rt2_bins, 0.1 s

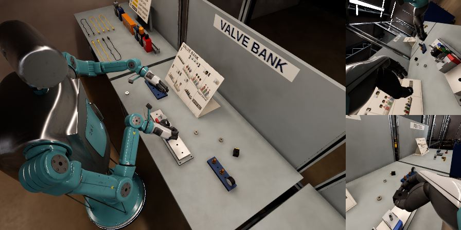R 466 -15 154, 56 37 -74, 54 -84 0, 22, tips 16 29 124, 24 66 125, 6 66 125. L 480 259 173, 50 -19 -84, -45 78 -44, 35, tips 15 -22 124, 24 -71 125, 7 -72 126. Base. Camera 328 -525 977, 16 59 -79, 97 -26 0

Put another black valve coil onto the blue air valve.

0 128 137 129 128 128 113 235 128 128 128 128 128 128 128 128 128 128 128 128 128 128 128 163 128 128 128 128 128 128 128 128 128 128 128 128
